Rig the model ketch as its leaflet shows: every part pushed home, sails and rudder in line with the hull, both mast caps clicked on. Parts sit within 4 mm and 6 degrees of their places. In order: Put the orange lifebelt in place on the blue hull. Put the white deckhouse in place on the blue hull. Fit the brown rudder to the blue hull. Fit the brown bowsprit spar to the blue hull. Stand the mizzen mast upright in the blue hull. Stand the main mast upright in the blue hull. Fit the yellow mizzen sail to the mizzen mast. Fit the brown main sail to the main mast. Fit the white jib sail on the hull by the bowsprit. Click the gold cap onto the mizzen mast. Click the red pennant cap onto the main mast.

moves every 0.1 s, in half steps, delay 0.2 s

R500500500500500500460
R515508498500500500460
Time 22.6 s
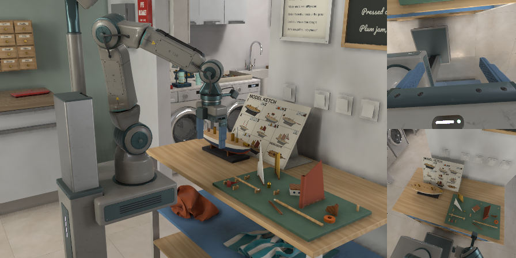C517 R515604558501600500555499417110e434515578

R542520494501498498460
R570534490502498499486
R587542489505496497500
R596546487504496495500
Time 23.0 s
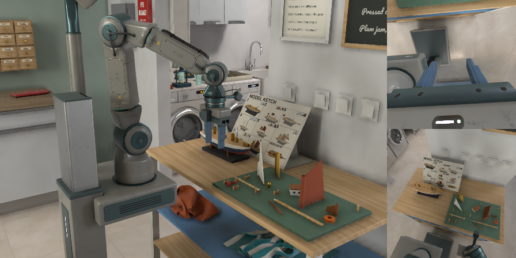C517 R520607557501600500556499417056e439514580

R601548485504496493500
R601548483504496493500
R601550483504494493500
R601548483504494493500
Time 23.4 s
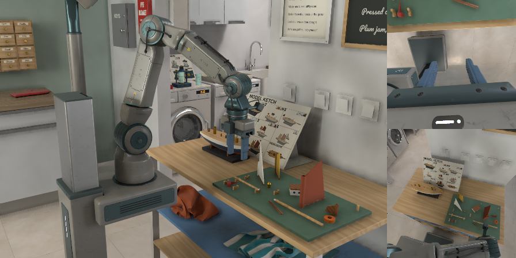C517 R542617553504600503558500419056e477519600

R601548485504494493500
R603548485506494494500
R601548485507494492500
R601546485507494492500
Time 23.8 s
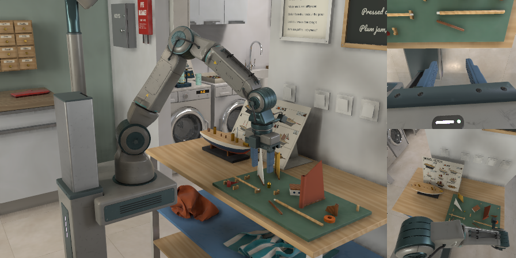C517 R562627550507600506562500422056e498529599

R601546485504496493500
R601546485504496493500
R603548485504494493500
R599546484506494494500
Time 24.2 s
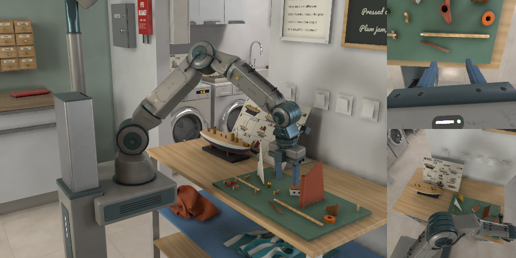C517 R582637547511599509565500424056e514542593

R599544484504496493500
R590540486504498495500
R581536487504498495500
R566530489
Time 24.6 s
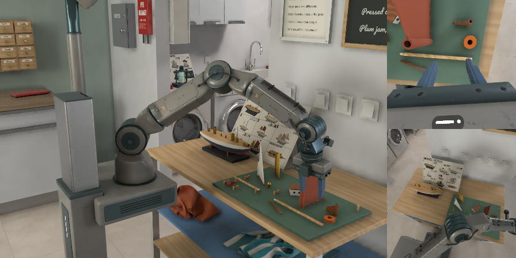C517 R601646543514598512568500426056e526558585

R554524489
R535514494501500498500
hold
hold
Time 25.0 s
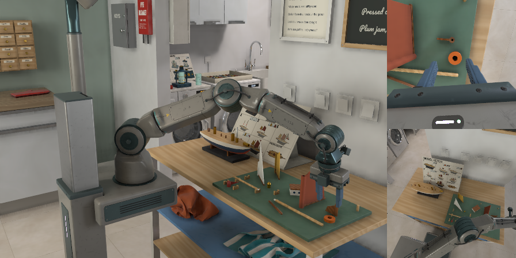C517 R613651542514598514568500427056e532571579

hold
hold
R501522498
R499544496
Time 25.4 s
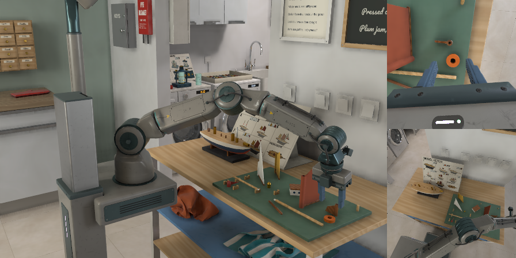C517 R613651542515598514568500427056e532571579

R498558493501498498500
R498552493e510524501
R495542494e508522502
R499532498e506516502
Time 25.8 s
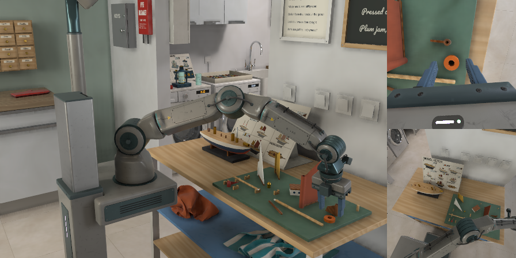C517 R613661540516598515569500428056e533575578

R500518500e501506498
R500506500
hold
hold
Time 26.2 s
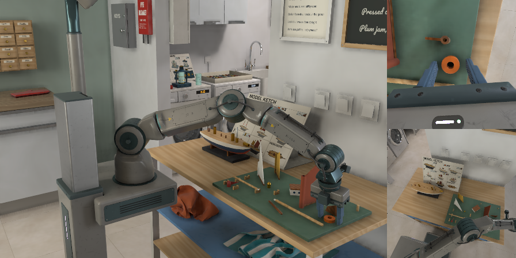C517 R612666540516598514569500428056e534577578

hold
R500500500500500500460
R500500500500500500460
R500500500500500500460
hold
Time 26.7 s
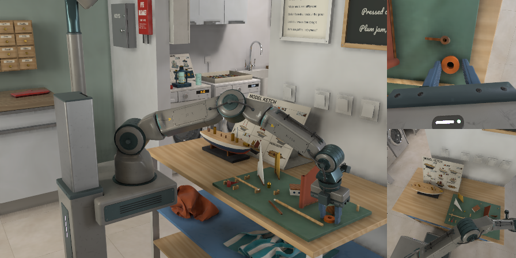C517 R612666540516598514569500428035e534578578

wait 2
R500468500
R498436499
R498404501500498500500
R497394503500496500500
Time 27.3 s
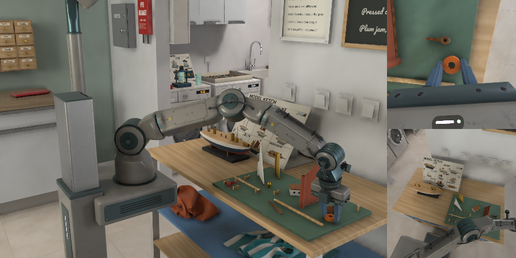C517 R613662540516598514569499428035e534577578

R493386510500494500500
R485388523499492502500
R473398542499492502500e469436539
R462412557499492502500
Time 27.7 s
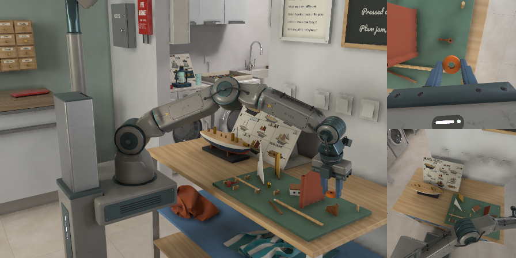C517 R611637542515598515572499430035e528563579

R450434575500492500500
R441452584500490500500
R436476593499490502500
R433490597499490502500e441438563
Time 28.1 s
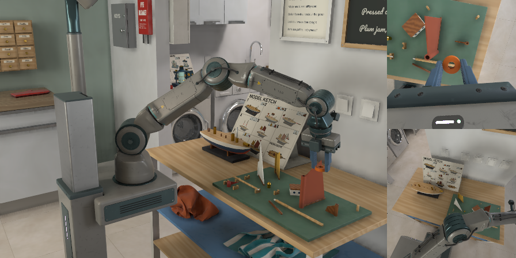C517 R602623556515598515575499434035e519548591

R432502598499488502500e440446559
R432504598502488501500e438450552
R433504597501488502500
R433504597499490502500
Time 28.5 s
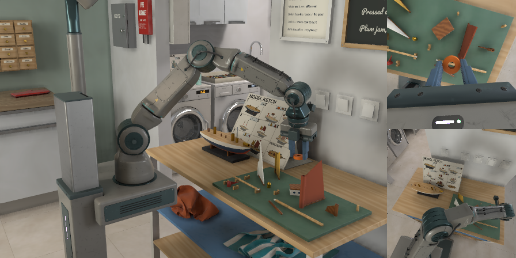C517 R589622576513598516580499440035e506536603

R433504597499488502500
R433504597500488500500
R433504595500488500500
R433504597499488502500
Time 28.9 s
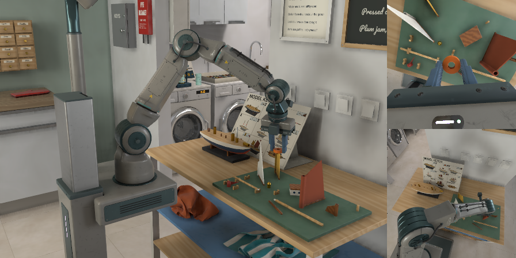C517 R577623593512598517584499446035e496529608

R434504599499488502500
R437506598499488502500e447480517
R439506598500488500500e451484516
R440504599500488500500e455488516
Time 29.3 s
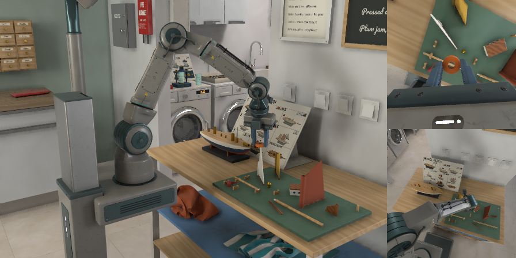C517 R562624615510598518589499454035e481522612

R444504602500488500500
R448504603499488502500
R453506607499488502500
R455506607502488501500
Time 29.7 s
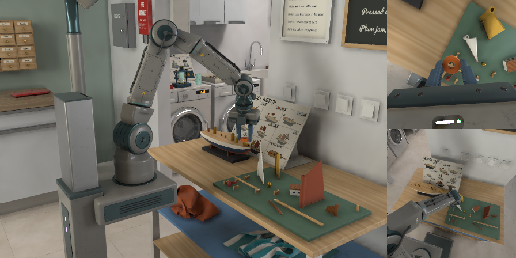C517 R551625636509598518592499461035e472520615

R458504609502488501500
R462504610500488500500
R464504610500488500500
R466506611500488500500
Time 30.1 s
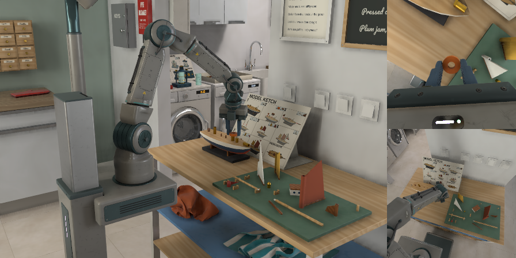C517 R544626655507598519595500468035e470520619

R467504609500490500500e493518550
R468504612500490500500e494520555
R468504612502490501500e494522555
R468504612502490501500
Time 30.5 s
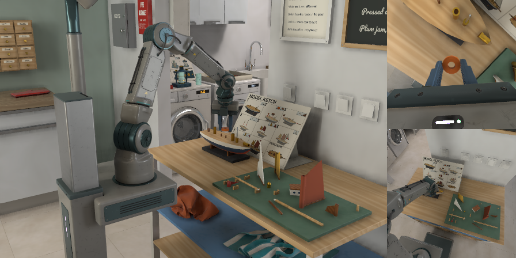C517 R537627678505598519597499476035e469523628

R469506610502490501500
R468506612500490500500
R468506612500492500500
R466506611500492500500
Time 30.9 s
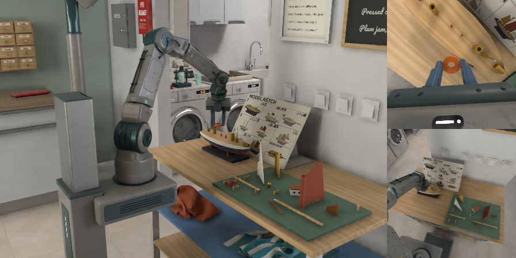C517 R530628704504598520599500483035e468530642

R469512610502492501500
R470518606502492501500
R474526592502494501500e497550558
R479534577501496498500
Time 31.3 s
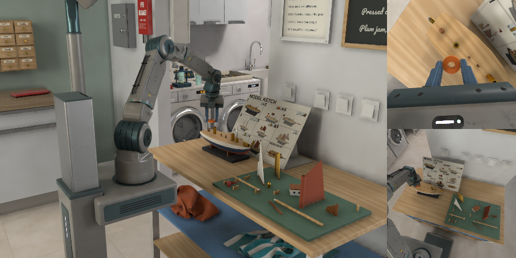C517 R524631726502598520599500489035e468538654

R485540548
R492542525
R500526508502500501500
hold
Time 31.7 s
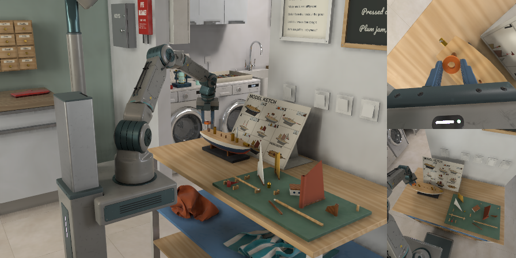C517 R520638737503598520600499491035e468546662

hold
R499500498
hold
hold
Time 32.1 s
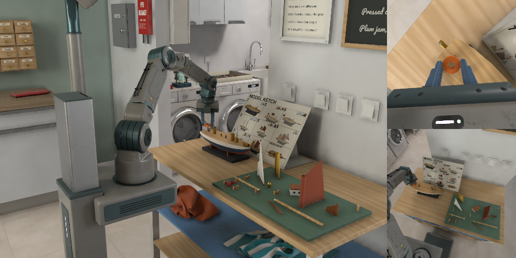C517 R520640738502598520600500491035e468547663

R502500501
R505500504
R508502507
R510504507502500501500
R507506504
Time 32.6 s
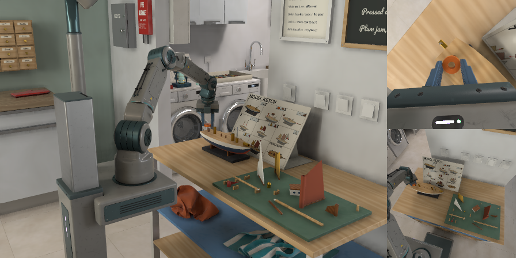C517 R521640738502598520600500491035e468547663

R504506501
R500508500
R500510500
R500510500
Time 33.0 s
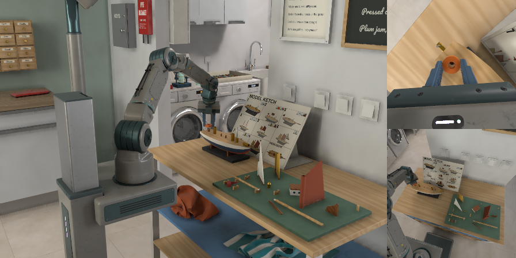C517 R522641739502598521600500491035e470549663

R500510500
R500510500
R500510500
R500510500
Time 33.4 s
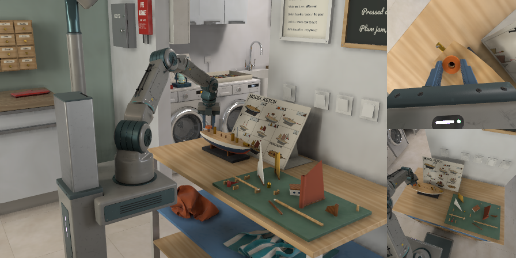C517 R522643739502598521600500491035e470549664

R500510500
R500512500
R500512500
R500512500
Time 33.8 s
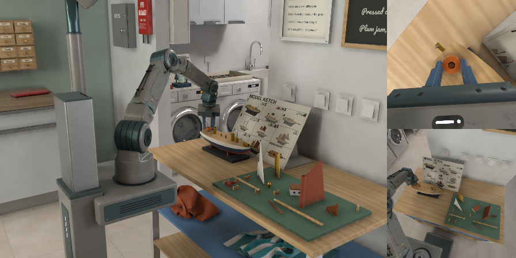C517 R522645739502598521600500491035e470550665

R500512500
hold
R500506500
hold
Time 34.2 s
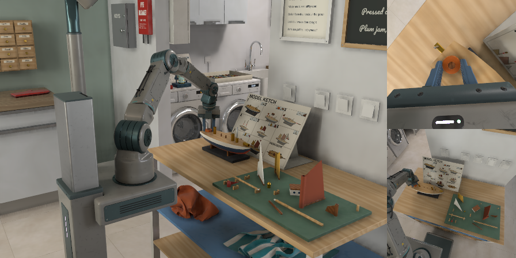C517 R522647739502598521600500491035e471551665

hold
R500504500
R500500500500500500515
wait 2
R501500498
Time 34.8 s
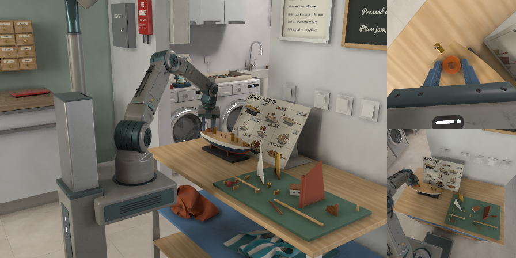C517 R522647739502598521600499491050e471551665

R501494498
R501470498
R506444495
R529432480498506499500
R557438459498514501500
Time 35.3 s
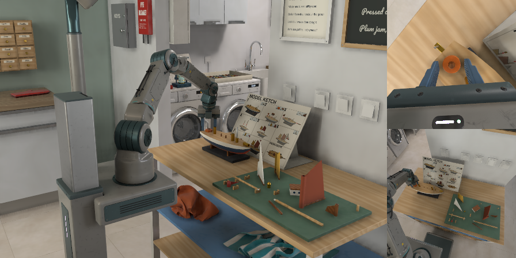C517 R522644739502598521600500491050e470549663

R580458443498520501500e521486479
R591476434498522501518
R593490434496524501500
R596496433496526501500
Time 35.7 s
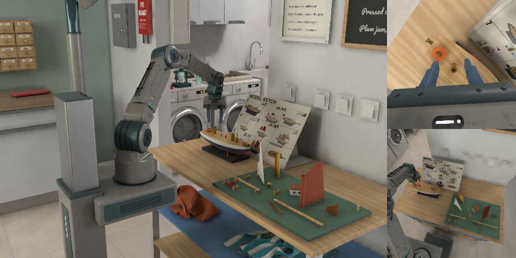C517 R534633730504598520598500481051e474546659

R594500431496528501500
R594502432498530501500
R594502432498532501500
R596502431496532501500
